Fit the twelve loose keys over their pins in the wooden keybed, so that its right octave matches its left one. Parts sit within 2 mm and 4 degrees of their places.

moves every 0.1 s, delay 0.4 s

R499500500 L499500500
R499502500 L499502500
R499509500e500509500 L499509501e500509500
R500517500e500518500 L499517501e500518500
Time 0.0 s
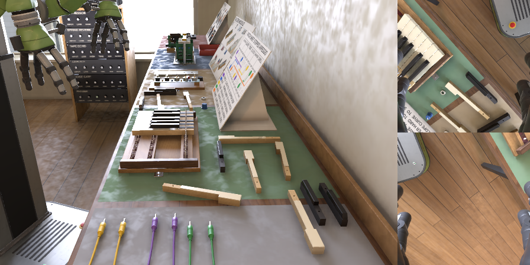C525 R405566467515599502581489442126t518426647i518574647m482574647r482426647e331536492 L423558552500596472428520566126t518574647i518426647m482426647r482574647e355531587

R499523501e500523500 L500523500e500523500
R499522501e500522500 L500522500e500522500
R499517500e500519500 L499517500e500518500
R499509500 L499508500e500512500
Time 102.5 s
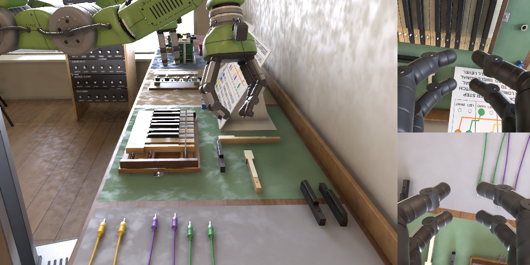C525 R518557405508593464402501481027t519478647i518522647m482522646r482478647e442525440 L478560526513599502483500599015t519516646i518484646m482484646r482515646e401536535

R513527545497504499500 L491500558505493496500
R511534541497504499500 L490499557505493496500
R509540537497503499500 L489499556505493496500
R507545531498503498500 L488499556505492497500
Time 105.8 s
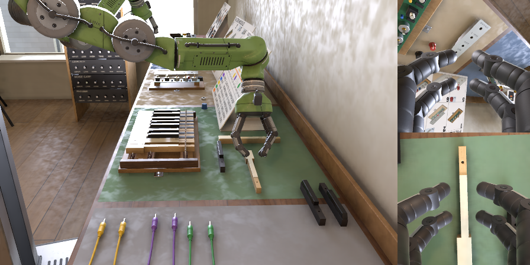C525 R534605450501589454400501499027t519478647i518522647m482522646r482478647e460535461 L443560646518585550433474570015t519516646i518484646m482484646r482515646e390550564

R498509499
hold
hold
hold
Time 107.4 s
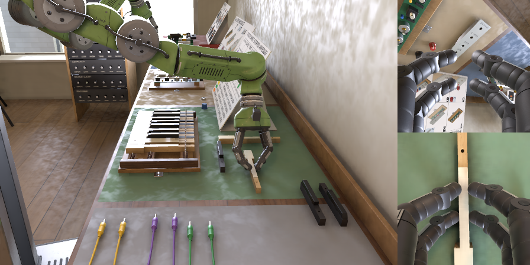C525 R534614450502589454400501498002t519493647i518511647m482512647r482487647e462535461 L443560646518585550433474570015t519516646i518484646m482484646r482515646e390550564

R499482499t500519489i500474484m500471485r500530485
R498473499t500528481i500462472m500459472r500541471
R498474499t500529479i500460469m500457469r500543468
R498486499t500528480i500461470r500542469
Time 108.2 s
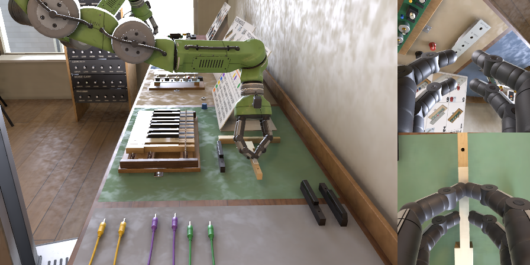C525 R534605450502589454400501498000t519498645i518507645m482510646r482490646e459535461 L443560646518585550433474570015t519516646i518484646m482484646r482515646e390550564

hold
hold
R499498499
hold
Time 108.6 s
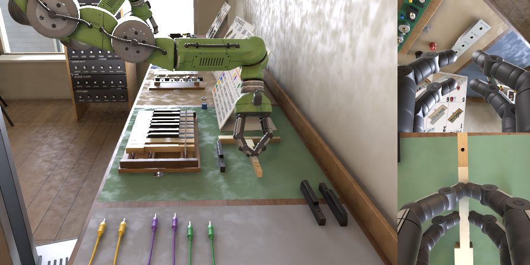C525 R534605450502589454400501498000t519498645i518507645m482510646r482490646e459535461 L443560646518585550433474570015t519516646i518484646m482484646r482515646e391549564

hold
hold
R495485500501497500500
R489471502501493500500
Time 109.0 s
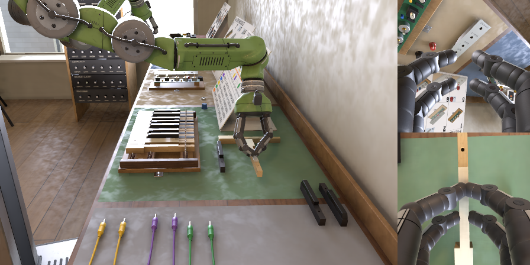C525 R534604450502589454400501498000t519498645i518507645m482510646r482490646e460535461 L443560646518585550433474570015t519516646i518484646m482484646r482515646e390550564

R476470506501483500500e463521495
R462479509501474501500
R454490510501468501500
R453496509501466502500
R452500509501466502500
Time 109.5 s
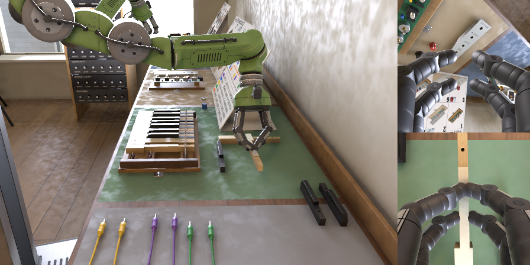C525 R532597451506589455400501490000t519498645i518507645m482510646r482490646e451539459 L443560646518585550433474570015t519516646i518484646m482484646r482515646e390549564

R453501509501466502500
R453502509501466503500
R453501509501466503500
R452500508501466503500
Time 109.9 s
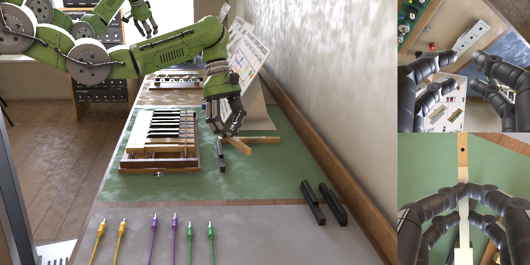C525 R514593456524590464415501447000t519498645i518507645m482510646r482490646e424550453 L443560646518585550433474570015t519516646i518484646m482484646r482515646e391549564

R452500507501466503500
R452502507501466503500
R454506507501467502500
R466515505501476502500
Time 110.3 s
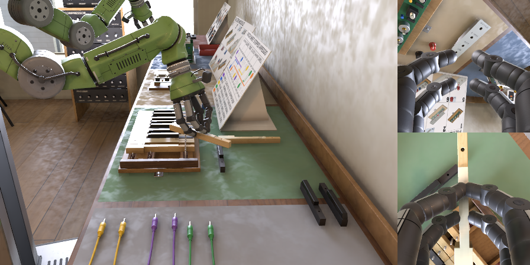C525 R496593460535591480450500414000t519498645i518507645m482510646r482490646e400553445 L443560646518585550433474570015t519516646i518484646m482484646r482515646e391549565

R481521502500487502500
R492516500500495501500
R497507500
hold
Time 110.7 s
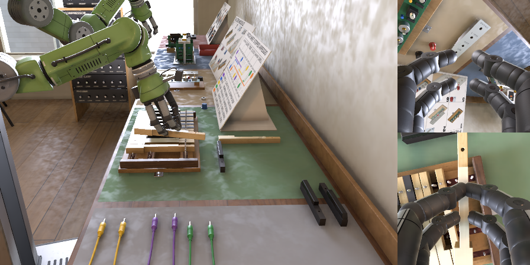C525 R478595464538593498494500400000t519498645i518507645m482510646r482490646e381551437 L443560646518585550433474570015t519516646i518484646m482484646r482515646e391549565

hold
hold
hold
hold
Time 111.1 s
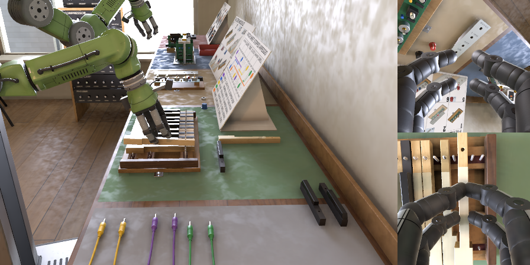C525 R475600465537593501501500400000t519498645i518507645m482510646r482490646e379552436 L443560646518585550433474570015t519516646i518484646m482484646r482515646e391549565

hold
hold
R499501498500499500500
R498503496501498500500
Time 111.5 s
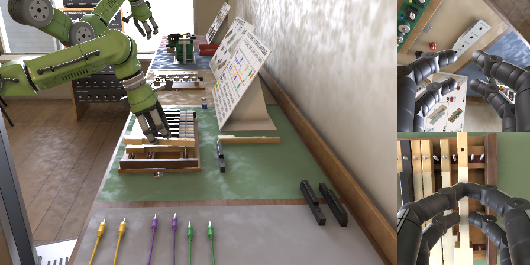C525 R475600465537593501501500400000t519498645i518507645m482510646r482490646e379552436 L443560646518585550433474570015t519516646i518484646m482484646r482515646e391549565

R498505496
R499505498
R499504500
R499503502
R499502500
R499503498
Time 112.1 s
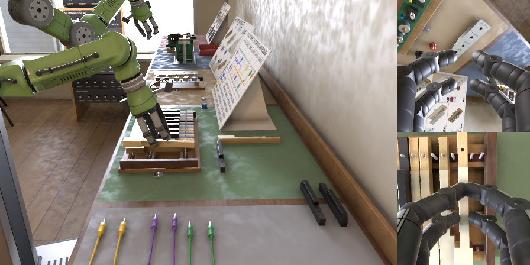C525 R474602464536593502503501400000t519498645i518507645m482510646r482490646e378552437 L443560646518585550433474570015t519516646i518484646m482484646r482515646e391549565

R499504498
R499504499
R499504500500501499500
R499504500500501498500
